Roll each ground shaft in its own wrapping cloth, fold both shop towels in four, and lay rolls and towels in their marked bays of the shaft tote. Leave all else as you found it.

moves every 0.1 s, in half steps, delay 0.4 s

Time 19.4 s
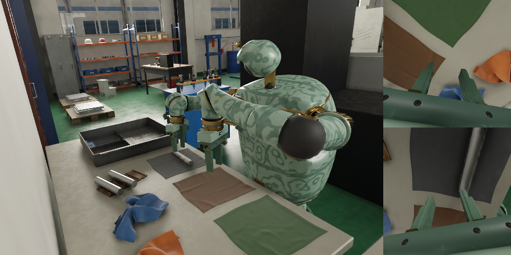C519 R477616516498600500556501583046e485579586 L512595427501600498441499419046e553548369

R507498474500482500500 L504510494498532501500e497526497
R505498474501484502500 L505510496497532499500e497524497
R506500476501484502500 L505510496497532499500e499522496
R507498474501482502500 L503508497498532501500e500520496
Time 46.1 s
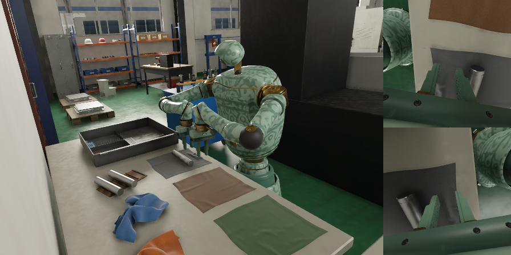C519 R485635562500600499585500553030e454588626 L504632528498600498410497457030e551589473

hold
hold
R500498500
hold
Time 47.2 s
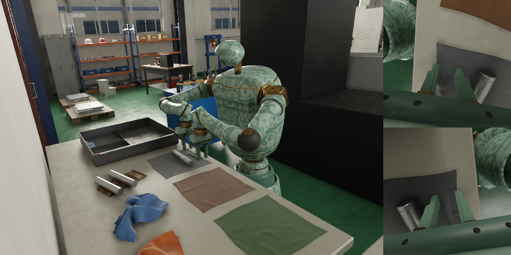C519 R485638563500600499584500554030e454589629 L504637531500600500415500448030e549593476

R501508502 L501508502
R501508502 L498506501
L500504500
hold
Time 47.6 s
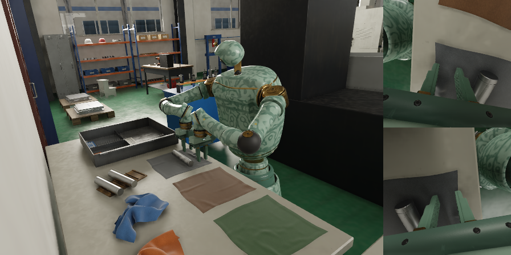C519 R484640563499600500584501554030e454590628 L503639531501600500415500448030e549596477

hold
hold
hold
hold
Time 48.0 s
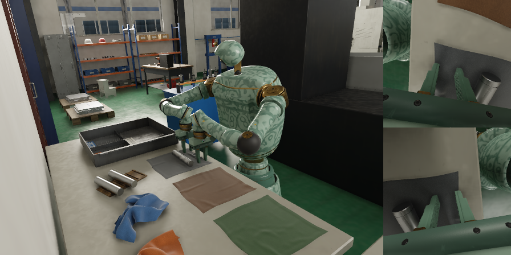C519 R484641563500600500584501554030e454591629 L503641532501600499415501448030e549596477

hold
hold
R500500500 L500502500
R500502500
R500504500 L502504499
R500506500
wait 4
R497504499500500500490 L497504497500500500490
R494504496 L493504494
R494504496
hold
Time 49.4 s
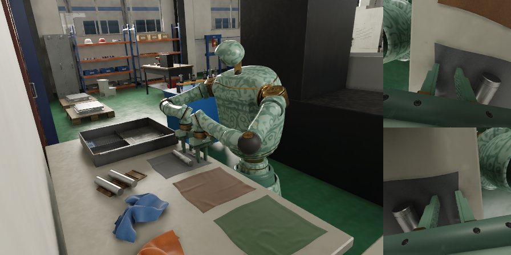C519 R484641563500600500584500553030e454591629 L503641532501600499415501448030e550597477

hold
hold
L499504498500500500504
hold
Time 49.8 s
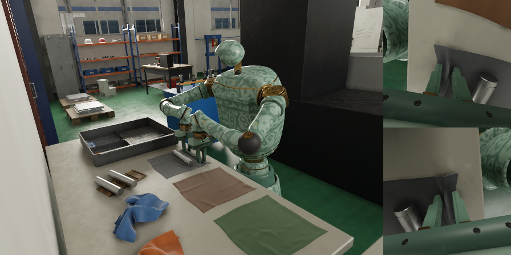C519 R484641563500600500584500554021e454591629 L502641531501600500415501448020e550597477

hold
L500504500500500500497
R498504501501500502491 L500504500500500500490
R497504499 L497504499500500500490
R494504496500500500500 L495504498
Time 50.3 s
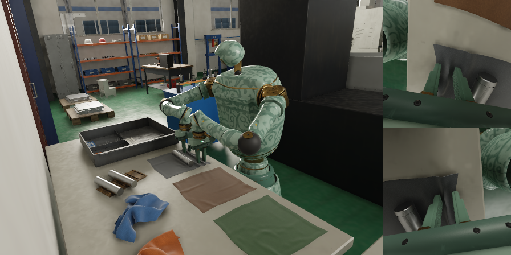C519 R483641563500600500584500554021e454591629 L502641531501600500415501448024e550597477

R492504497 L494504496
hold
hold
hold
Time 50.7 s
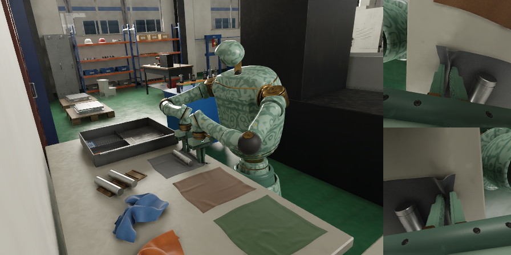C519 R483641563499600500584500554012e454591628 L502641531501600500415501448011e550597477

R497504497500500500494 L497504497500500500494
R494504496500500500494 L494504496500500500494
hold
R497504499
R497504499
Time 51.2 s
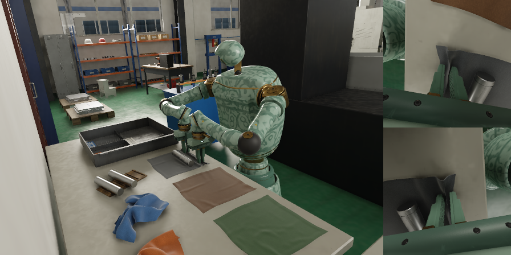C519 R482641562500600500584500554012e454591628 L501641530501600500415501448011e549597477

hold
hold
hold
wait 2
R497500499 L499500498
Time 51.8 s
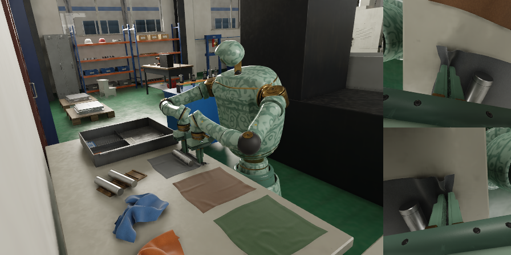C519 R482641562500600500584500554006e454591628 L500641530501600500415501448002e549597477

R497494499501500497500 L500492500499500498500
R497486497502500495490 L500484500501500497500
R495480498504500494500 L500476500502500495500
R494476496505500492500 L497474497505500492500
R492474495506502489500 L492474497508500488500
R489476494508500486500 L490474495509500486500
R489476494509500486500 L488474492509500486500
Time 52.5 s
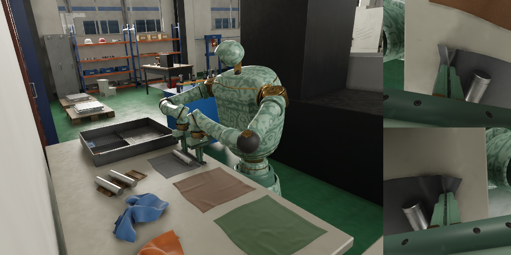C519 R481640561502600501584497554003e454590628 L500639530503600501415503448002e549595477

R488476492509500486500 L488478490509500486500
R486478491509500486500 L486480491509500486500
R483482489509500486500 L484482491509500486500
R483488489509500486500 L481486490509500486500
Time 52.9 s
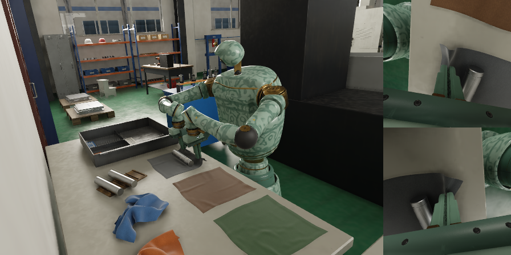C519 R479635560511599506584487553003e453587626 L499633529512599506416513448002e546590477

R482490488509500486500 L482490488509500486500
R480492486509500486500 L480492488509500486500
R480494486509500486500 L480494488509500484500
R480498488509500486500 L480498486509500484500
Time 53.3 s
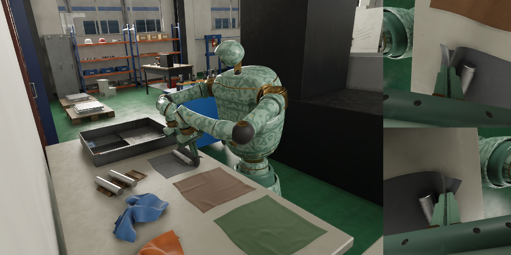C519 R476630558522597513582474552003e453583622 L495629527522597513418526449002e543586478

R480502488508500486500 L480502486508500486500
R480504488508500486500 L480506488508500488500
R480508488508500488500 L482508488508500488500
R482512488508500488500 L483510489508500488500
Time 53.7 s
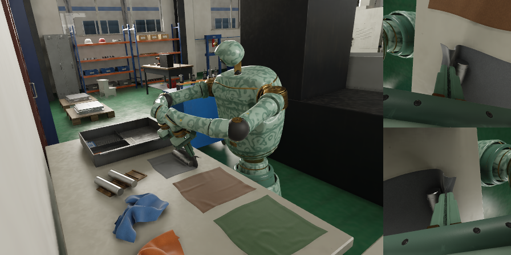C519 R471629555532592520578462550003e454580617 L491628524534592520422539452002e539583481

R486512491508500488500 L486510491506500489500
R489510494506500489500 L489510494505500490500
R492508497504500494500 L492510495503498492500
R495508498503500497500 L494508496502500495500
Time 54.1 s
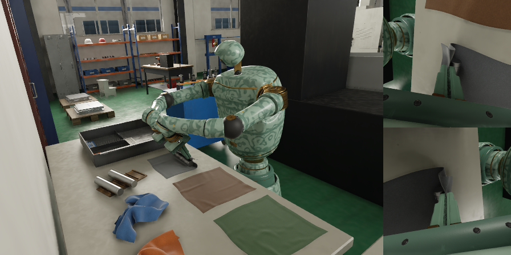C519 R467631553541587526574451547003e456578611 L487630521543587525426550455002e534582485

R497506499 L497504499501500497500
L500500500
hold
hold
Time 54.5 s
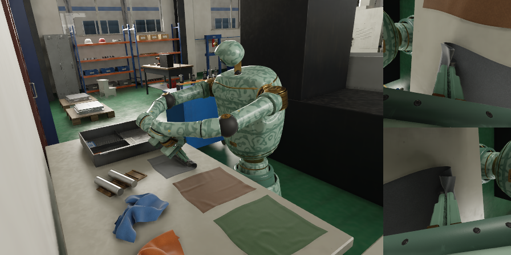C519 R465632551548583529570444545003e458578604 L484632520548583529430557456002e530582491

R495504498 L495498498
R490502495 L492498495
R492502497 L493500494
L497500499
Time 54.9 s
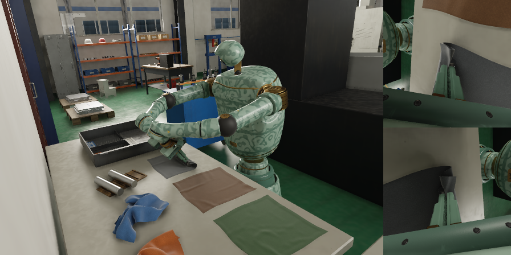C519 R465632551548582530569443544003e459578603 L484632519549582529430557457002e529582492

hold
hold
R500500500500500500520 L500500500500500500520
R497502497 L497500497
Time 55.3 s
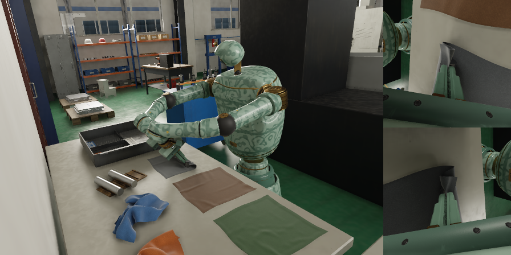C519 R463633550548582530570443544003e460577602 L483632518549582529430557457002e528581493

R492504497 L492502497
hold
R497498499 L497500499
hold
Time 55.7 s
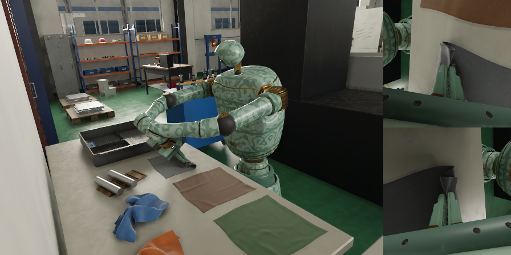C519 R463633550548582530570443544019e460577602 L482632518549582529430557457019e528581493

hold
hold
hold
hold
